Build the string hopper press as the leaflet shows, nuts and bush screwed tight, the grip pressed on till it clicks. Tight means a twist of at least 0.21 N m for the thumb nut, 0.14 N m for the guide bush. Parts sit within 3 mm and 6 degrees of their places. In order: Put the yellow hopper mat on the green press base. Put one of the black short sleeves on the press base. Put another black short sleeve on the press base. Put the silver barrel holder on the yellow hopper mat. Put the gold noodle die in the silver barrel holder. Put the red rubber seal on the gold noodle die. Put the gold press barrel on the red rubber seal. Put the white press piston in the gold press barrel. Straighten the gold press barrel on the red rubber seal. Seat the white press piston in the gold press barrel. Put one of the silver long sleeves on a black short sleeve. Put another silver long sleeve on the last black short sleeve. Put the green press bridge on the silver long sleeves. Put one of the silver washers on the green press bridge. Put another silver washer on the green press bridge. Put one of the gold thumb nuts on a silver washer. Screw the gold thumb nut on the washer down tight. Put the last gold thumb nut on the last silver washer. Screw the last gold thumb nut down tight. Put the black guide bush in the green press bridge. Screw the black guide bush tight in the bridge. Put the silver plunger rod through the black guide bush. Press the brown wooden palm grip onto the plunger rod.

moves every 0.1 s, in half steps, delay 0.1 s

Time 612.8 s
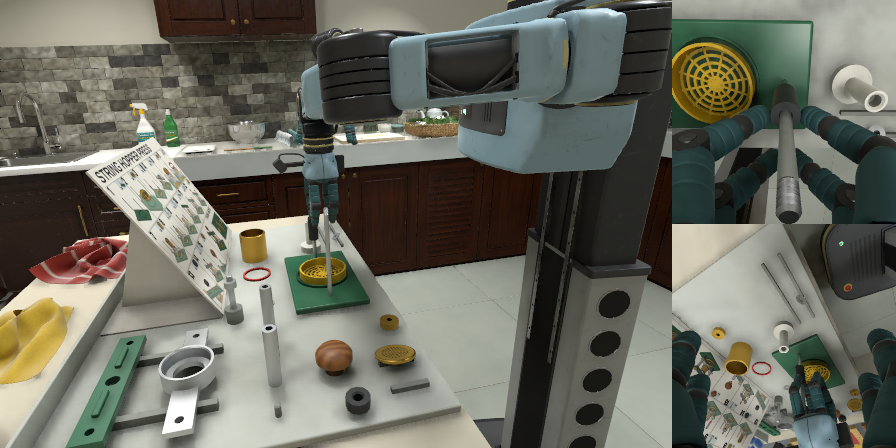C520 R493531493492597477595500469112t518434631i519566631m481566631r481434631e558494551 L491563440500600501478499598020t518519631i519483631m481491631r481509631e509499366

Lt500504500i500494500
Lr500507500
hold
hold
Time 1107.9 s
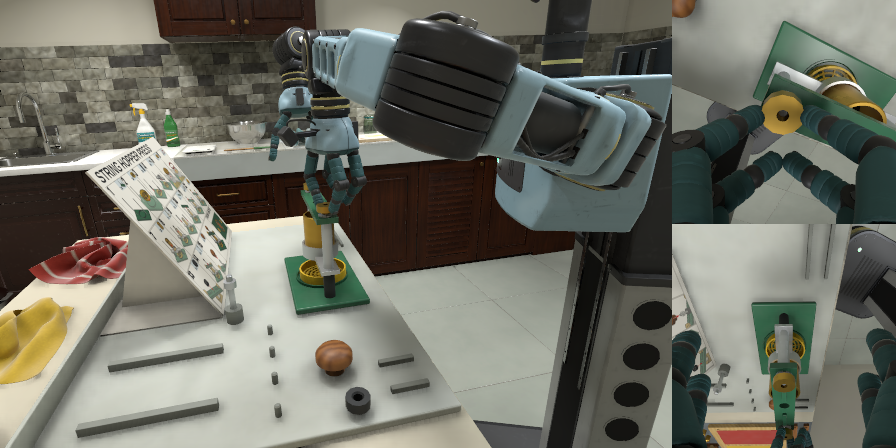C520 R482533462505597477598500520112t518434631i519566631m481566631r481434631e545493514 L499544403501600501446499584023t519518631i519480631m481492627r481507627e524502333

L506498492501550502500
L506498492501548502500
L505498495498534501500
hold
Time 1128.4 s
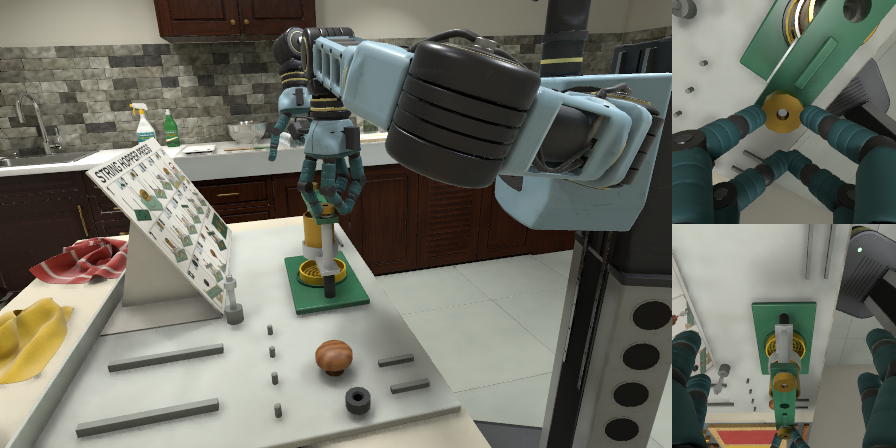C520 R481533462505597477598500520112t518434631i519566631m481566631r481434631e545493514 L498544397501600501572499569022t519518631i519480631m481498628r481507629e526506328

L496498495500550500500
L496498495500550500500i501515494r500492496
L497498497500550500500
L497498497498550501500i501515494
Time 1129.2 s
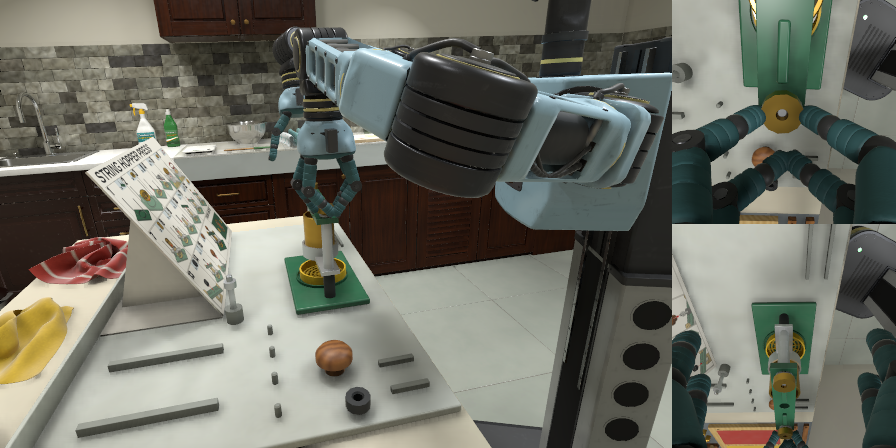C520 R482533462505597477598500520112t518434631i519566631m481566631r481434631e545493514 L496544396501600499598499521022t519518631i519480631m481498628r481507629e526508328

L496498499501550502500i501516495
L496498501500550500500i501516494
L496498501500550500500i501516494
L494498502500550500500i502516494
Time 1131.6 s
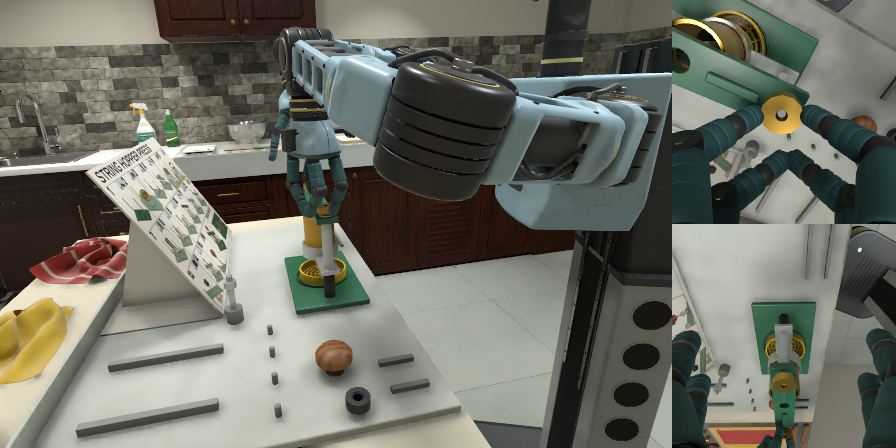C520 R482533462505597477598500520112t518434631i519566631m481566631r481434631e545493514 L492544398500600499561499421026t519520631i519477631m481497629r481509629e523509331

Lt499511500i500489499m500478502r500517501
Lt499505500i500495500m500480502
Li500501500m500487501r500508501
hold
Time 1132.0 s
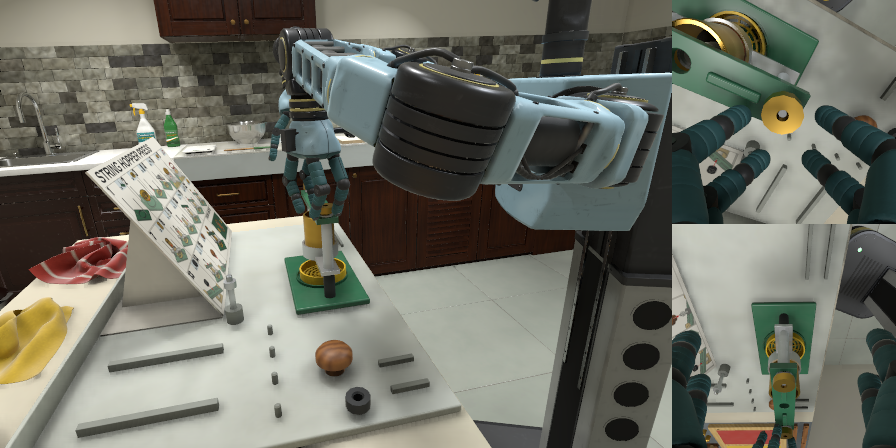C520 R482533462505597477598500520112t518434631i519566631m481566631r481434631e545493514 L491544398500600499561499421045t519529631i519469631m481479630r481524630e523509331

Lr500503500
L504498499500492500500r500502500
L505498496500478500500
L507498496500458500500
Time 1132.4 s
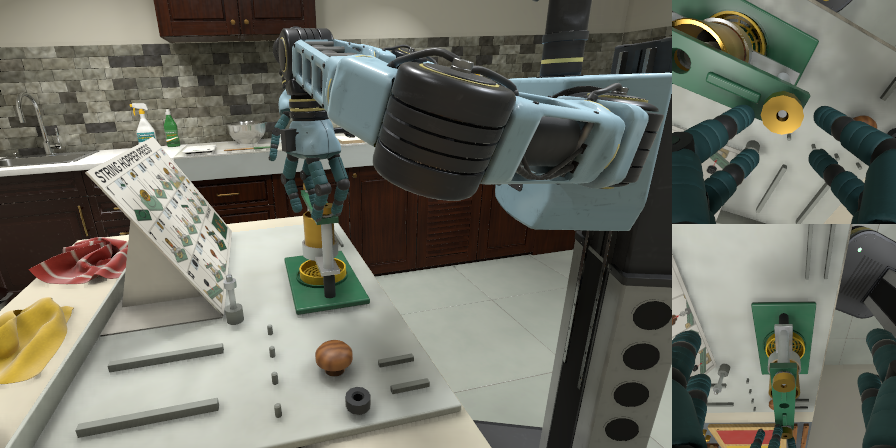C520 R482533462505597477598500520112t518434631i519566631m481566631r481434631e545493514 L491544398500600499562499421041t518528631i519472631m481473631r481528631e523509331

L511500495500436500500
L513500494500420500500
L515500494500412500500
L517498495500410500500e508492492
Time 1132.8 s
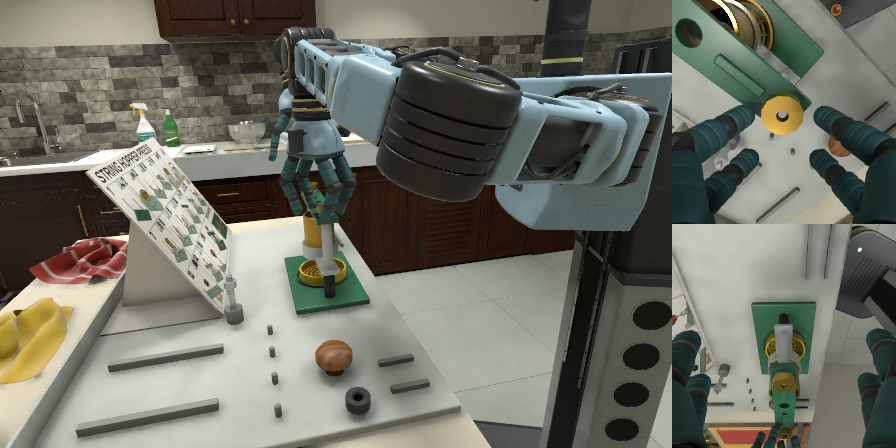C520 R482533462505597477598500520112t518434631i519566631m481566631r481434631e545493514 L493544397500600499583499445040t518528631i519472631m481473631r481528631e524509330

L518498497500410500500
L518496499500410500500
L517496501500410500500
L518498503500410500500
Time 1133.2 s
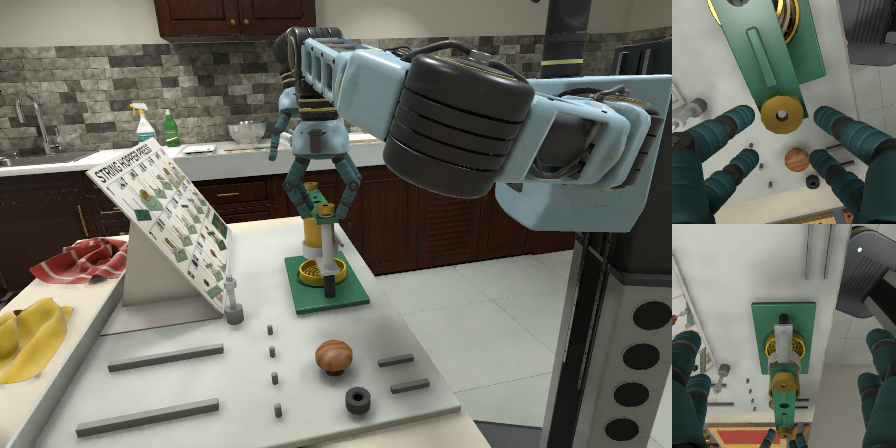C520 R482533462505597477598500520112t518434631i519566631m481566631r481434631e545493514 L495544397501600499600499494040t518528631i519472631m481473631r481528631e525508328

L516500506500410500500
L517500508500410500500e502490501
L515500508500410500500
L515498510500410500500
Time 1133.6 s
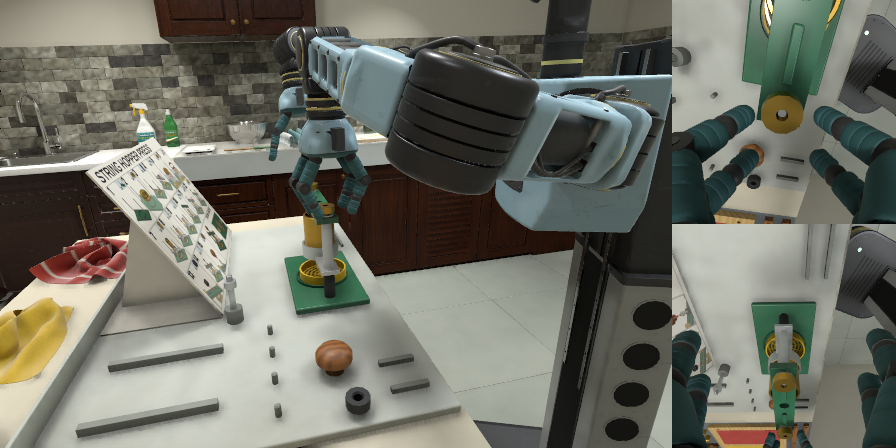C520 R482533462505597477598500520112t518434631i519566631m481566631r481434631e545494513 L497544397501600500586499551040t518528631i519472631m481473631r481528631e526506328

L513498511500410500500
L511498511500414500500
L510500512500424500500
L507500510500438500500
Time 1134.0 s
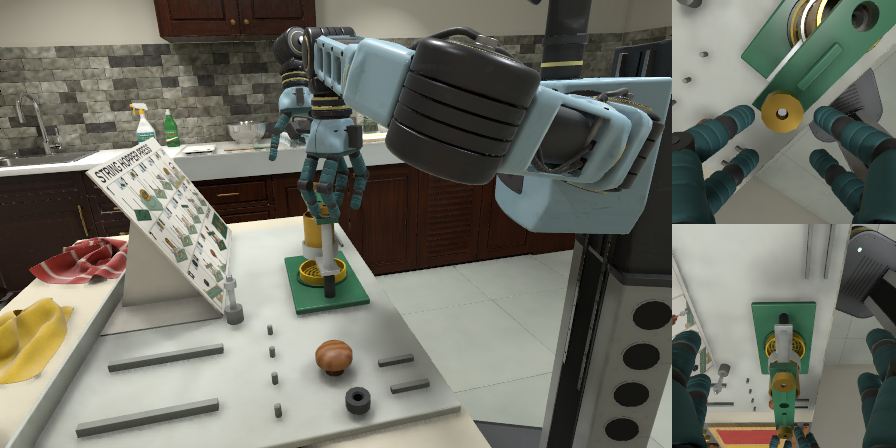C520 R482533462505597477598500520112t518434631i519566631m481566631r481434631e545494513 L499544399501600500549499587040t518528631i519472631m481473631r481528631e526505329

L505498509500454500500
L504498505500470500500
L503498503500484500500
hold
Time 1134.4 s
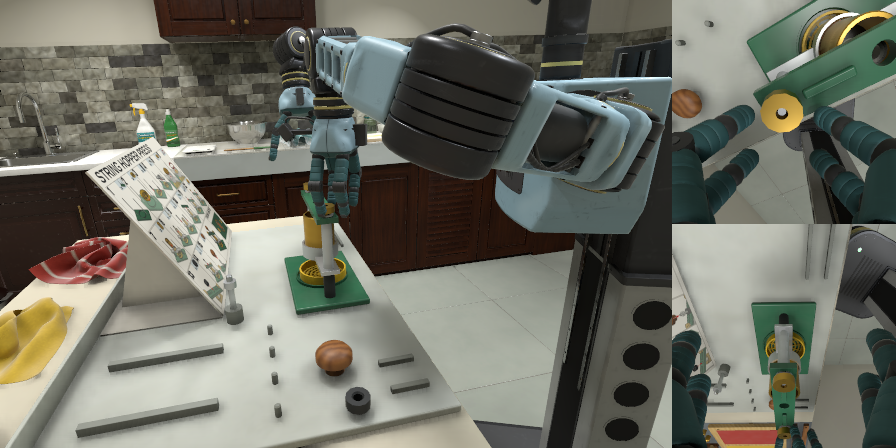C520 R482533462505597477598500520112t518434631i519566631m481566631r481434631e545494513 L500544400501600500526499597040t518528631i519472631m481473631r481528631e525505330

hold
hold
L500502500t500495500i500505500m500504500r500495500
L499504498
Lt500495500i500505500m500504500
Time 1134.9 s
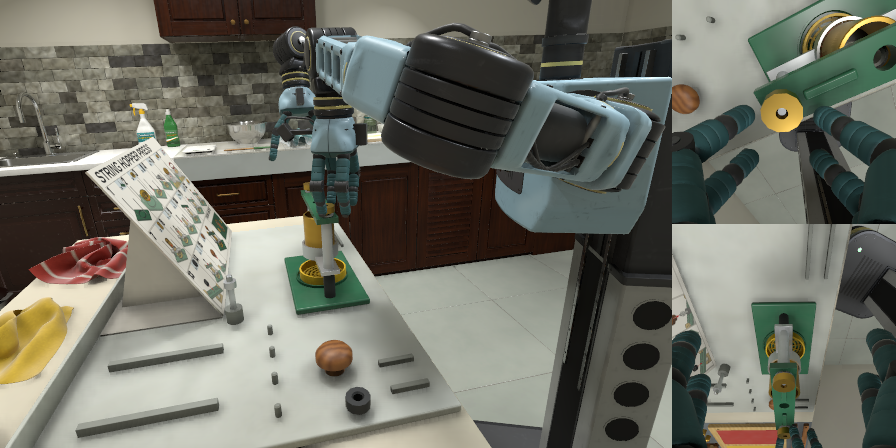C520 R482533462505597477598500520112t518434631i519566631m481566631r481434631e545494513 L500544400501600500523499597039t518527631i519472631m481473631r481527631e525505330

Lt500495500i500505500m500504500r500495500
L502500501t500495500i500505500m500504500r500495500
Lt500495500i500505500m500504500
Lt500501500i500501500m500504500r500496500
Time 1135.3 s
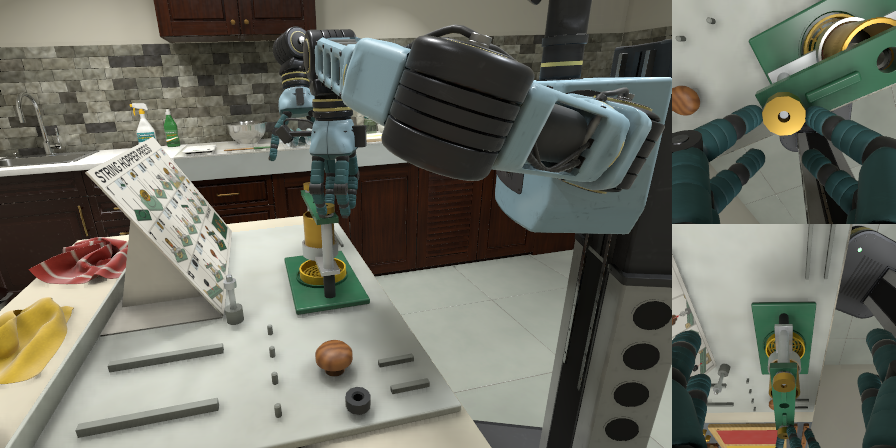C520 R482533462505597477598500520112t518434631i519566631m481566631r481434631e545494513 L499545400501600500523499597027t518521631i519478631m481478631r481521631e525505330

Lm500504500r500496500
Lm500504500r500496500
Lm500504500r500496500
Lm500504500r500496500
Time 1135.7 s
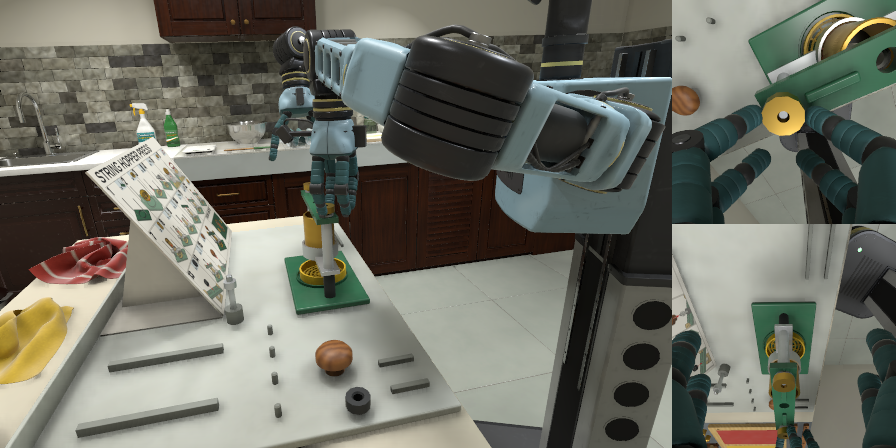C520 R482533462505597477598500520112t518434631i519566631m481566631r481434631e545494513 L499545400501600500523499597028t518522631i519478632m481483631r481516631e525505330

Lm500504500r500496500
Lm500504500r500496500
Lm500504500r500496500
Lm500501500r500496500
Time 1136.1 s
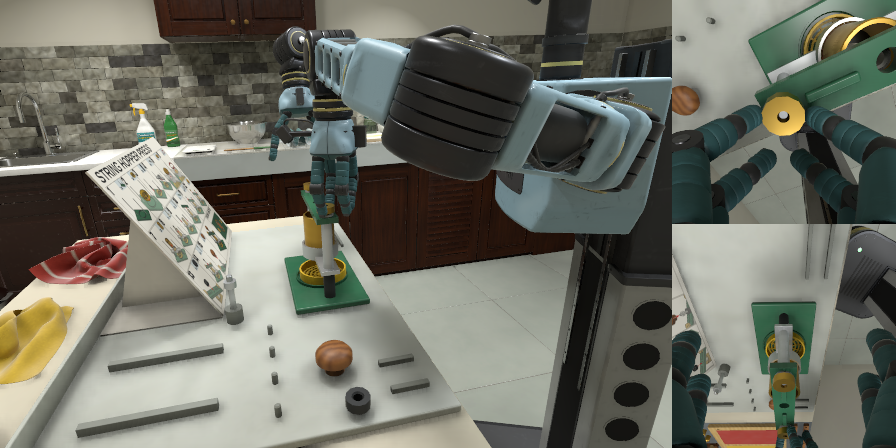C520 R482533462505597477598500520112t518434631i519566631m481566631r481434631e545494513 L499545400501600500523499597028t518522631i519478632m481488631r481512631e525505330

Lm500498500r500496500
Lt500491497i500514495m500510495r500489495
Lt500483494i500527489m500523488r500479488
Lt500480492i500531485m500527485r500476484
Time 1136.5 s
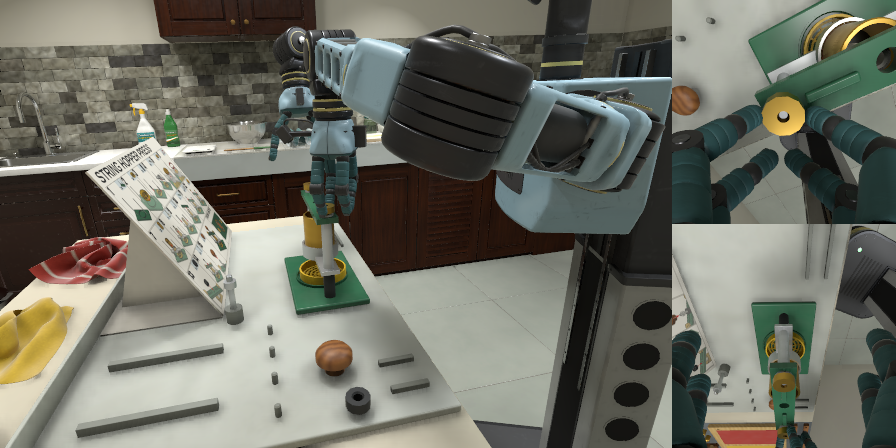C520 R482533462505597477598500520112t518434631i519566631m481566631r481434631e545494513 L499545400501600500523499597024t518520630i519480631m481492629r481505629e525505330

Lt500480491i500533483m500526484r500476484
Lt500479491i500534482m500526483r500475483
hold
hold
L501498498500510500500
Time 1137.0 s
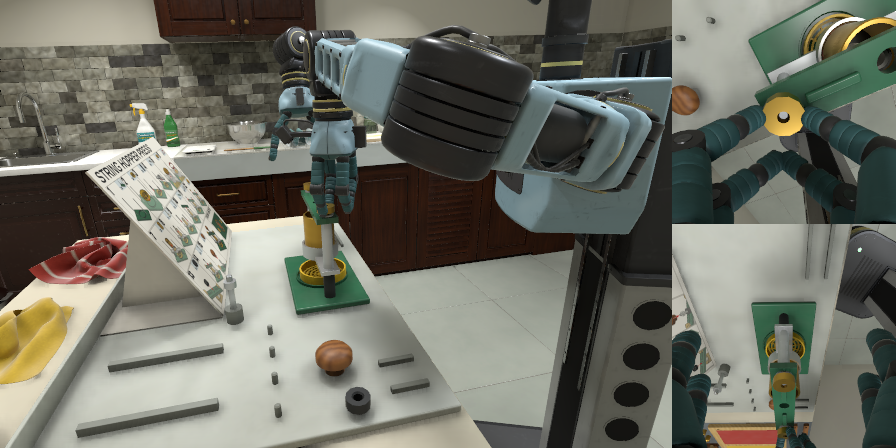C520 R482533462505597477598500520112t518434631i519566631m481566631r481434631e545494513 L499545400501600500523499597022t518519630i519481631m481494628r481504629e525505330

L501498496500522500500e501496498
L501498496500530500500
L501498496501532502500
L501498496502532501500
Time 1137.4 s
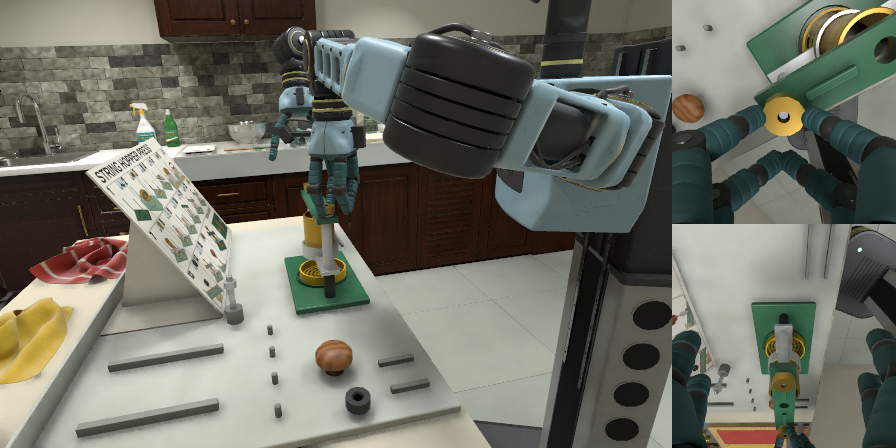C520 R482533463505597477598500520112t518434631i519566631m481566631r481434631e545493513 L499545399501600500534500594022t519519630i519481631m481494628r481504629e525504329

L500498494502532499500
L500498494500532500500
L498498494500534500500
L498498494500534500500
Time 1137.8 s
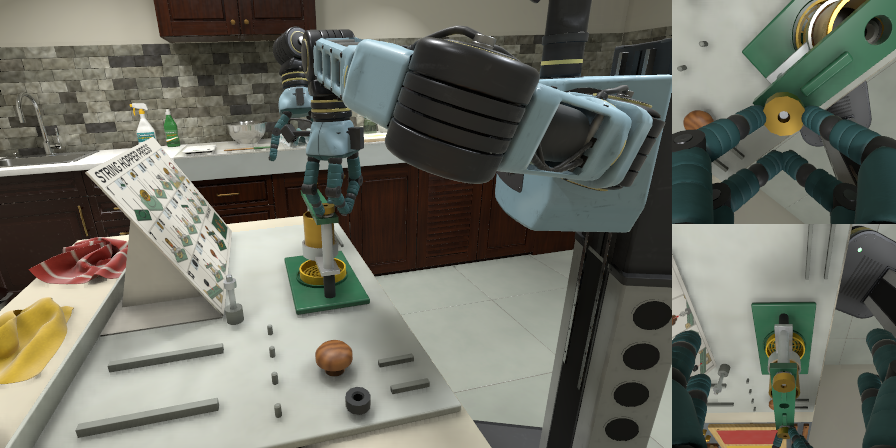C520 R482533463505597477598500520112t518434631i519566631m481566631r481434631e545493514 L499545398501600500550499586022t519519630i519481631m481494628r481504629e526505328

L498498494500534500500
L499498496500532500500
L499498496501532502500
L497498497501534502500
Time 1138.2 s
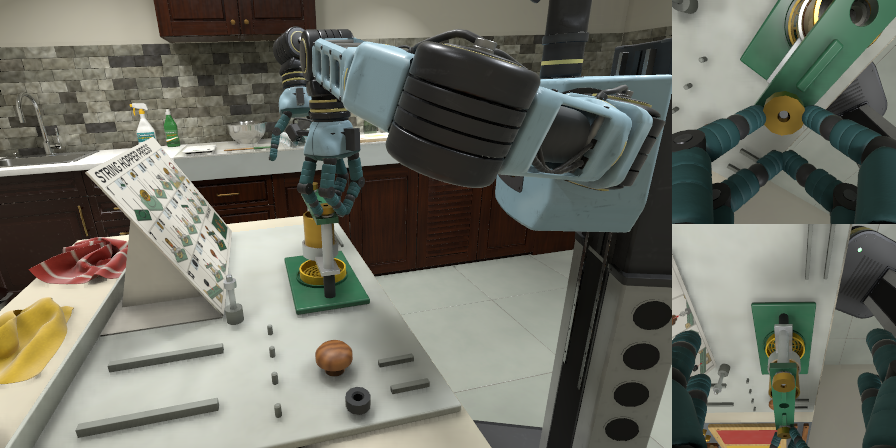C520 R482533462505597477598500520112t518434631i519566631m481566631r481434631e545493514 L498545398501600500567499574022t519519630i519481631m481494628r481504629e526506328

L497498497501532502500
L496496499500526500500
L497496503500518500500
L497498505500514500500
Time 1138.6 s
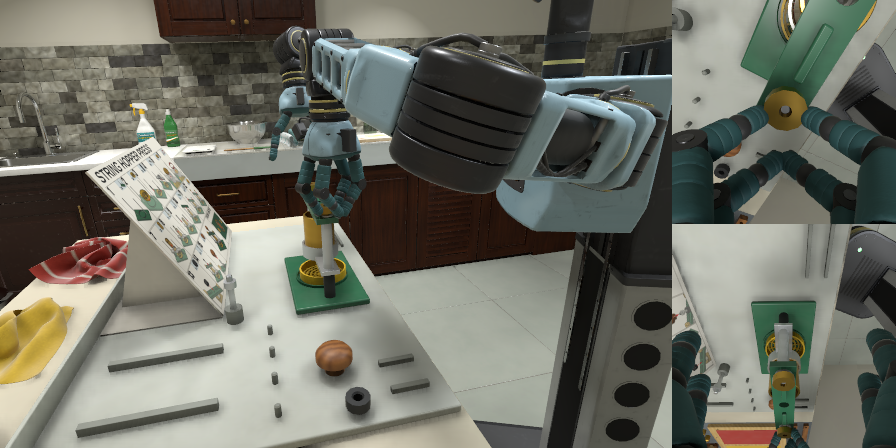C520 R482533462505597477598500520112t518434631i519566631m481566631r481434631e545493513 L498545396501600500577499563020t518519630i519482631m481494628r481504629e526507328

L497498505501512502500
L497498505501512502500
L497498505501512502500
L495498505500518500500
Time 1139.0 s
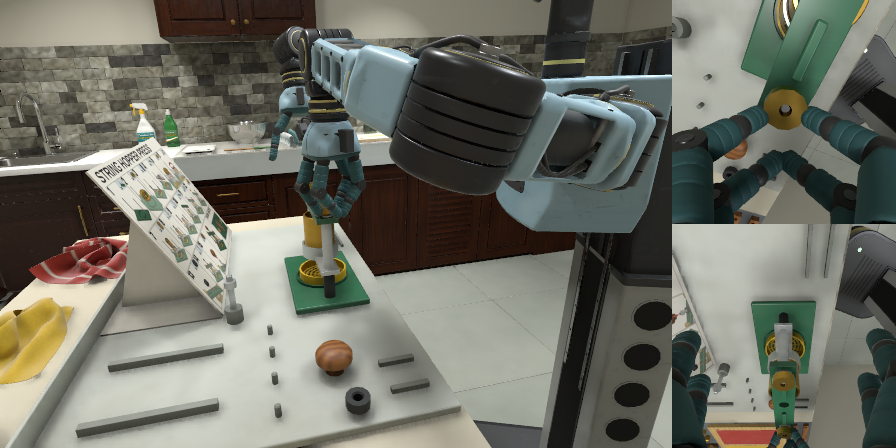C520 R482533462505597477598500520112t518434631i519566631m481566631r481434631e545493513 L498545396501600500582499558020t519519630i519482631m481494628r481504629e526507328

L495496505500526500500
L493498506502530499500
L493498506502532501500
L496498507501526502500
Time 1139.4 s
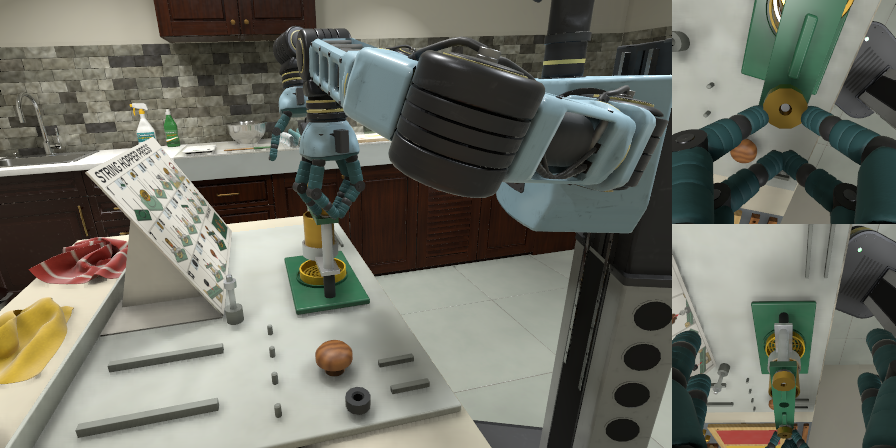C520 R482533462505597477598500520112t518434631i519566631m481566631r481434631e545493513 L497545395502600500589499546020t519519630i519482631m481494628r481504629e526507328

L496498507501520502500
L498498507500516500500e501494502
L499498504500512500500
L501498502500512500500
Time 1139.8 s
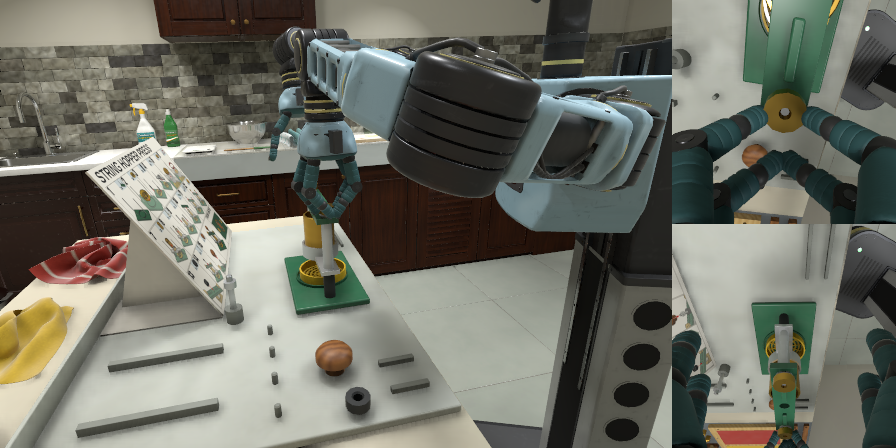C520 R482533462505597477598500520112t518434631i519566631m481566631r481434631e545494514 L496545396501600499593499536021t518519630i519482631m481494628r481504629e526507328

L499498502500512500500
L499498502500518500500
L497498503500524500500
L497498503500530500500
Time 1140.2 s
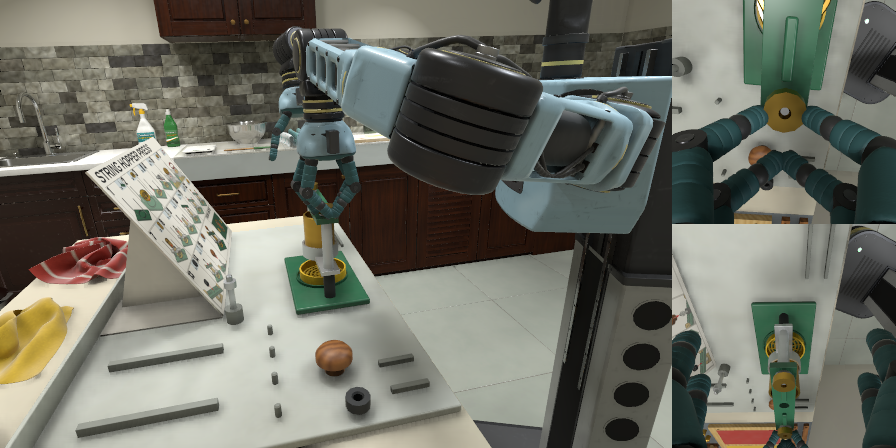C520 R482533462505597477598500520112t518434631i519566631m481566631r481434631e545494513 L496545396501600499597499526021t519519630i519482631m481494628r481504629e526507328

L496498501500532500500
L496498501500534500500
L498498501501532502500
L499498502501526502500i501532482
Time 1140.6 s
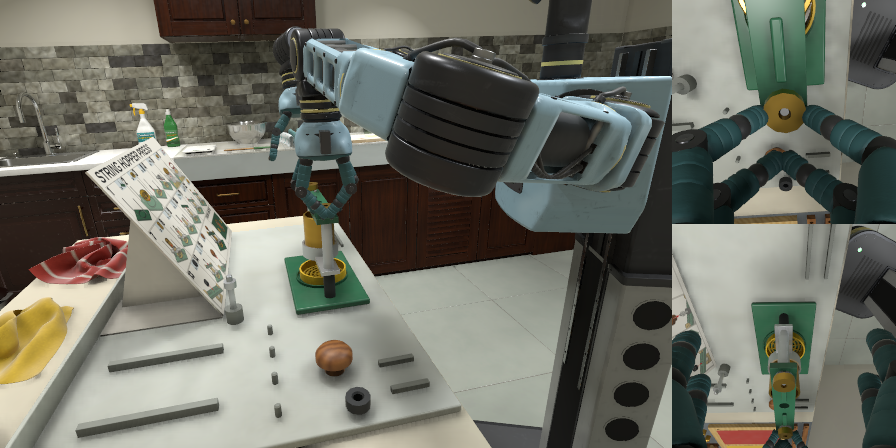C520 R482533462505597477598500520112t518434631i519566631m481566631r481434631e545494513 L495545396501600499599499510022t519520630i519482631m481494628r481504629e526508328

L499498504502520499500i501532482
L500498508500514500500i501532482
L500498508500512500500i501532482
L502498508500512500500i501532482
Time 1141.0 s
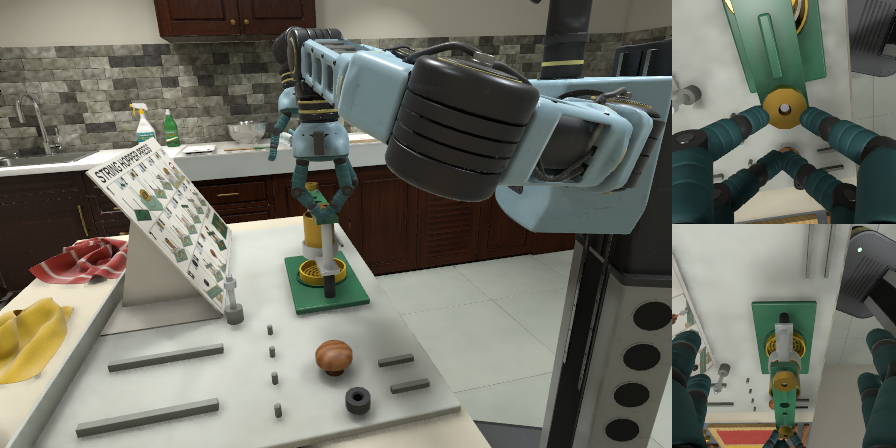C520 R482533462505597477598500520112t518434631i519566631m481566631r481434631e545494513 L494545395501600499600499498019t518518630i519483630m481494628r481504629e526508328

L502498508500512500500i501531482
L500498508500518500500i501531482
L498498509500526500500i501531482
L499498511502530499500i501531482
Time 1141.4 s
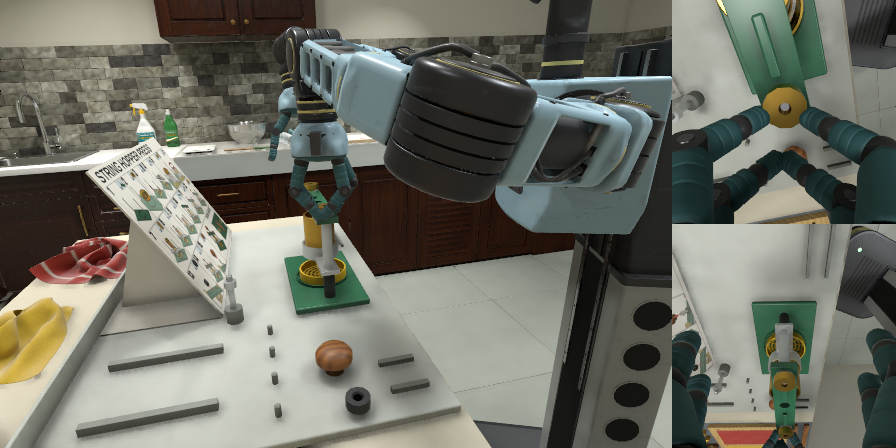C520 R481533462505597477598500520112t518434631i519566631m481566631r481434631e545494514 L494545395501600499600499491018t518518630i519483630m481494628r481504629e525508328

L499498511502532501500i501531483
L501498510502532501500i501531483
L501496512501534502500i501531483
L502496514500534500500i501531483
